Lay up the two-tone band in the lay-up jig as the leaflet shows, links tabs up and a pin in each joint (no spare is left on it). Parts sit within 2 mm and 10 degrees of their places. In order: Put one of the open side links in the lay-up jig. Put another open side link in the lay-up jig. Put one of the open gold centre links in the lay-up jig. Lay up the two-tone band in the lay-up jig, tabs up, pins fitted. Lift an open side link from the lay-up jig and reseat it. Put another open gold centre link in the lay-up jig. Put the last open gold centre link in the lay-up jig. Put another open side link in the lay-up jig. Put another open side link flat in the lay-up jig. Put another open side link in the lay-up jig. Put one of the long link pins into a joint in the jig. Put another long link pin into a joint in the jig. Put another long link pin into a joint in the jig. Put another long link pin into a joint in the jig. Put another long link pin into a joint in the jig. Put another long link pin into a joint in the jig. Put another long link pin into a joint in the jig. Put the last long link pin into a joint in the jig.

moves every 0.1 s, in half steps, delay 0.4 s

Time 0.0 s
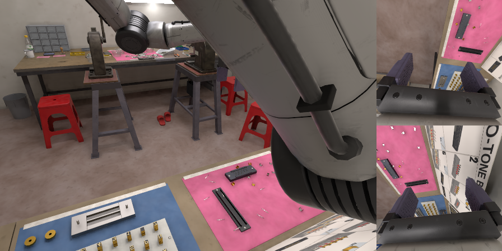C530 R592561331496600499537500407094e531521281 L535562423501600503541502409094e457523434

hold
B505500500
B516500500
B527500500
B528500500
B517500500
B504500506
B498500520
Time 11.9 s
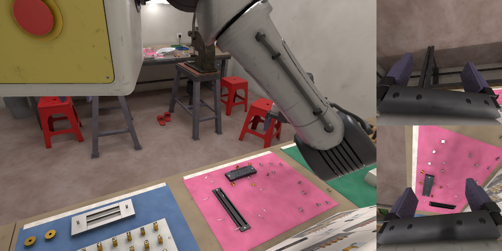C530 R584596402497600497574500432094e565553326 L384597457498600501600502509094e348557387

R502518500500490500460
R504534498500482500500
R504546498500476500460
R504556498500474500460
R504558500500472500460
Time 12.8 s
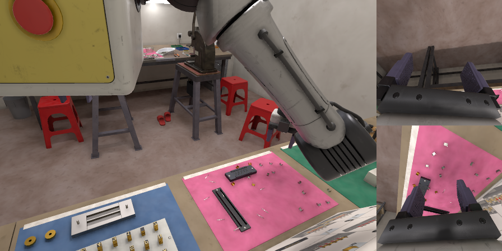C530 R585606402497600497584500446059e565552326 L384597457498600501600502509094e348557387

R504554498500472500500
R504546498500476498500
R504530500500484498500
R502518498500490500500
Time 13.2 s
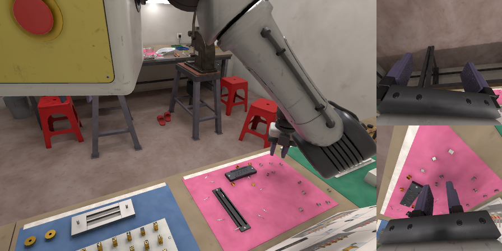C530 R587619402498600496594501466023e565553329 L384597457498600501600502509094e348557387

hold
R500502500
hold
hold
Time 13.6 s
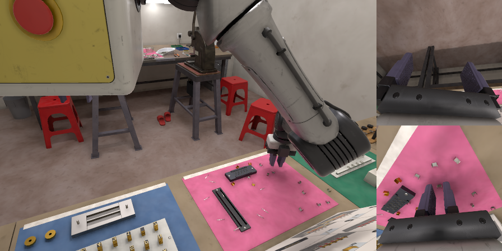C530 R588629401499600496599500483018e565554331 L384597457498600501600502509094e348557387

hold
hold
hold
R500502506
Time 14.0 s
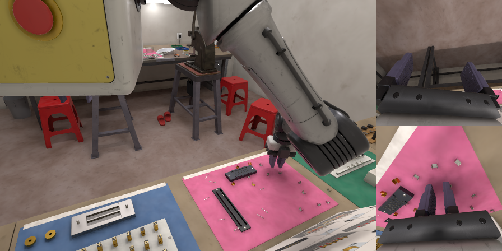C530 R588629401499600496599500485018e565554332 L384597457498600501600502509094e348557387

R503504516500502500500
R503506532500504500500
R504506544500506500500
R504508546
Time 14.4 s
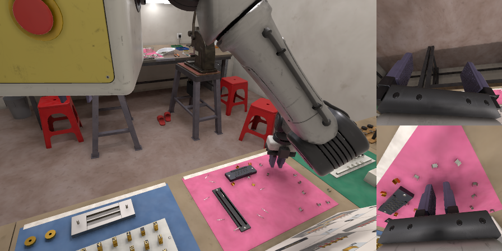C530 R588629402499600496599500485018e565554332 L384597457498600501600502509094e348557387

R504508542500504500500
R503506530500504500500
R503504518
hold
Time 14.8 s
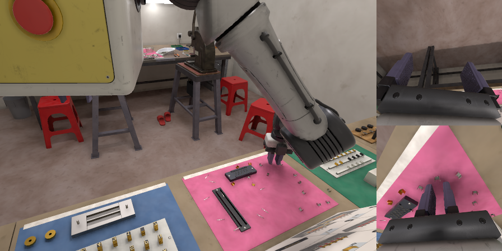C530 R589631409499600496598500482018e564556338 L384597457498600501600502509094e348557387

hold
hold
R500502500
R500506502
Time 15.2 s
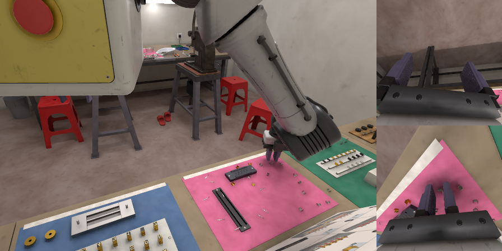C530 R590632414499600496598500480018e563557345 L384597457498600501600502509094e348557387

R498512502
R498514500
R500512500
R500506500
R500502500
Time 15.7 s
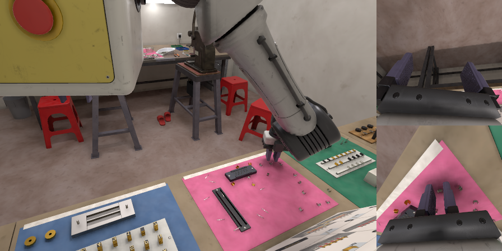C530 R590633414499600496598500480018e563558346 L384597457498600501600502509094e348557387

hold
R500500500500500500497
R500500500
hold
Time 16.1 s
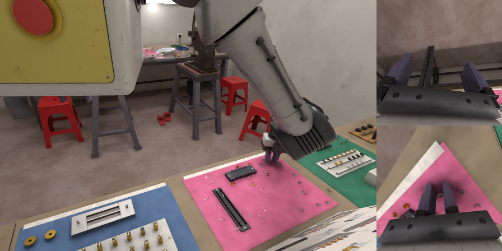C530 R589635414499600496598500480018e562558347 L384597457498600501600502509094e348557387

R500500500500500500497
hold
R500500500500500500497
hold
hold
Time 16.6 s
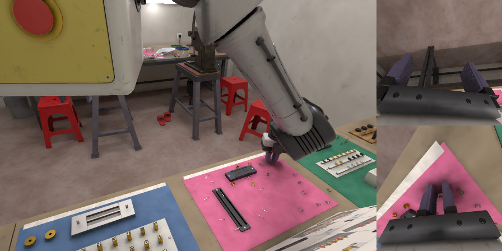C530 R589635414499600496598500480012e562558347 L384597457498600501600502509094e348557387

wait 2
R500490500
R496478498500496500500
R486466491500484500500
R471462483500474500500
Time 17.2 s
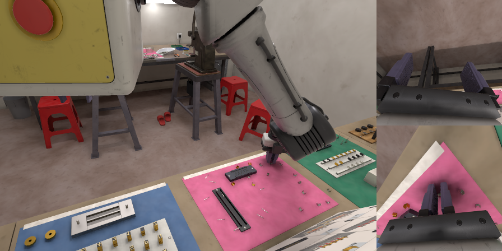C530 R589635414499600496598500480010e562558347 L384597457498600501600502509094e348557387

R455470474500470500500
R443482468500470500500
R438492467500472500500
R436496467500472502500
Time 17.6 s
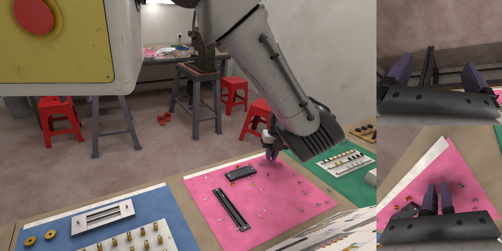C530 R588630413499600496599500487010e564557344 L384597457498600501600502509094e348557387

R439500469500470502500
R441504469500470500500
R445508470500470500500
R451512474500472502500
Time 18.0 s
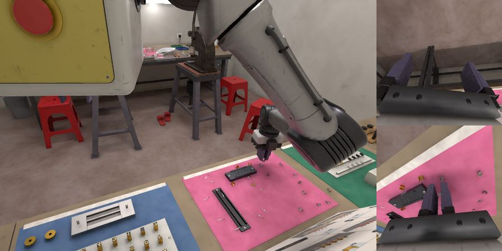C530 R576626407501600496600500509010e566554334 L384597457498600501600502509094e348557387

R469514483500482502500
R486514495500490500500
hold
R500502500
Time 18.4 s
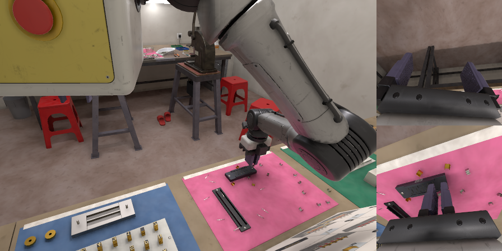C530 R564627401501600496595500531010e565553327 L384597457498600501600502509094e348557387

hold
hold
R500502502
R500504502
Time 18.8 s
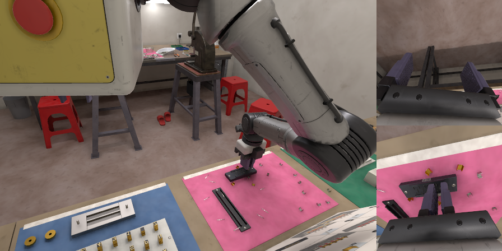C530 R561629400501600497593500538010e565553326 L384597457498600501600502509094e348557387

R500508502
R500512500
hold
R500504502
R500502502
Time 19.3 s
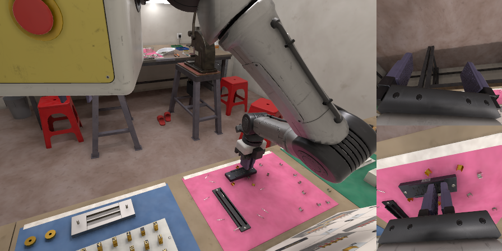C530 R561630400501600496593500537010e565553327 L384597457498600501600502509094e348557387

hold
hold
R500500498
hold
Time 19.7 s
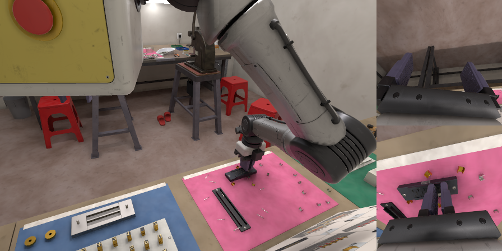C530 R561631400501600496593500537010e564554327 L384597457498600501600502509094e348557387

hold
hold
R500502500
hold
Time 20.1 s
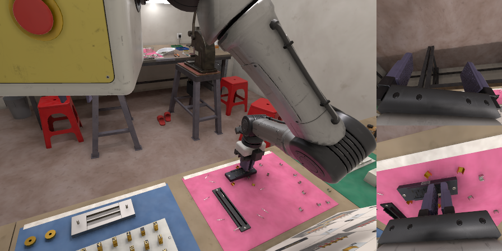C530 R561631400501600496593500537010e564554327 L384597457498600501600502509094e348557387

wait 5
R500502500
hold
R500502500
R500502500
hold
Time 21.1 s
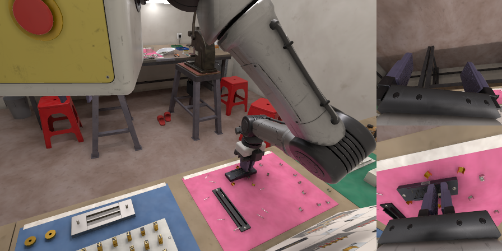C530 R561632400501600496593500537010e564554327 L384597457498600501600502509094e348557387

hold
hold
hold
hold
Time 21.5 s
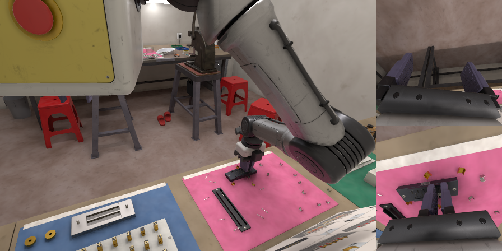C530 R561632400501600496593500537010e564554327 L384597457498600501600502509094e348557387

hold
hold
R500502500500500500508
hold
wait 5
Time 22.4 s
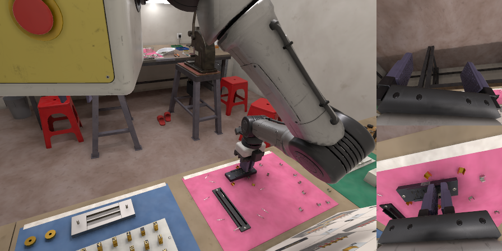C530 R561632400501600496593500537011e564554327 L384597457498600501600502509094e348557387

hold
R500492500
R500486500500498500500e504500494
R502482500500488500500
R506482498500478500500
R524482497500470500500
R542486494500468500500
